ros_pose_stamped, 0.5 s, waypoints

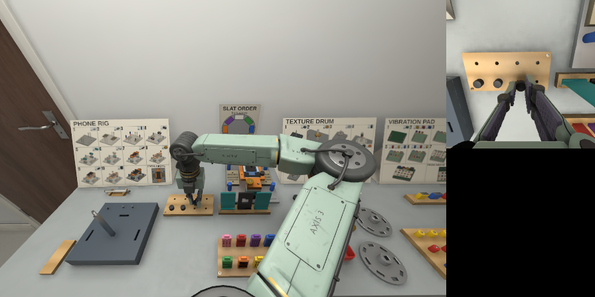R 595 105 62, 0 0 -100, -1 -100 0, 16. Base. Head 0 36. Camera 243 0 557, 81 0 -59, 0 -100 0
pose: {position: {x: 0.5953, y: 0.1049, z: 0.0621}, orientation: {x: 1.000, y: -0.004, z: 0.002, w: 0.000}}
gripper: {position: 0.0163}
base: {forward: 0.0000, left: 0.0000, turn_left: 0.000}
head: {pan: 0.001, tilt: 0.628}

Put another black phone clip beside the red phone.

pose: {position: {x: 0.7114, y: -0.0469, z: 0.1308}, orientation: {x: 1.000, y: -0.004, z: 0.000, w: 0.000}}
gripper: {position: 0.0098}
base: {forward: -0.0001, left: 0.0000, turn_left: 0.000}
head: {pan: 0.002, tilt: 0.629}
